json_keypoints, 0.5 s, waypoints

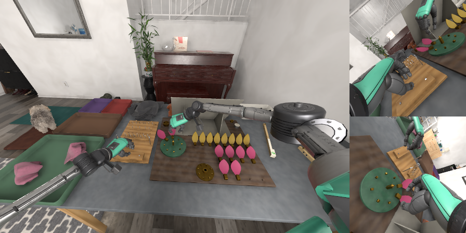R 589 -190 104, 28 -3 -96, 16 99 2, 18, tips 15 23 124, 16 70 125, 7 43 74, -10 40 66, -21 40 59. L 545 75 80, 34 -25 -91, -72 55 -42, 15, tips 15 -31 125, 21 -62 126, 4 -62 126, -12 -62 122, -28 -65 109. Base. Camera 109 -26 592, 76 -25 -60, -30 -95 2
{"right": {"points": [555.9, -187.2, 219.2, 586.3, -209.3, 103.6, 592.5, -171.5, 104.4], "thumb": [15.1, 23.4, 124.3], "index": [15.6, 70.3, 125.2], "middle": [6.7, 43.3, 73.8], "ring": [-10.0, 40.0, 66.1], "little": [-21.2, 39.6, 58.9]}, "left": {"points": [504.7, 105.0, 189.0, 532.2, 84.6, 72.6, 557.7, 64.9, 87.5], "thumb": [15.2, -31.5, 124.6], "index": [21.0, -62.0, 125.7], "middle": [4.1, -61.9, 125.5], "ring": [-12.5, -62.3, 121.7], "little": [-27.6, -64.5, 109.1]}, "base": [0.0, 0.0, 0.000]}

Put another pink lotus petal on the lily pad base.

{"right": {"points": [481.1, -239.3, 251.1, 509.0, -262.7, 135.1, 516.8, -225.0, 135.8], "thumb": [15.3, 23.2, 124.1], "index": [15.5, 70.7, 125.2], "middle": [6.7, 43.5, 73.6], "ring": [-10.0, 40.0, 66.3], "little": [-21.2, 38.6, 59.8]}, "left": {"points": [504.3, 104.5, 189.5, 531.9, 84.1, 73.1, 557.2, 64.5, 87.9], "thumb": [15.2, -31.6, 124.6], "index": [21.0, -61.6, 125.7], "middle": [4.1, -62.2, 125.5]}}
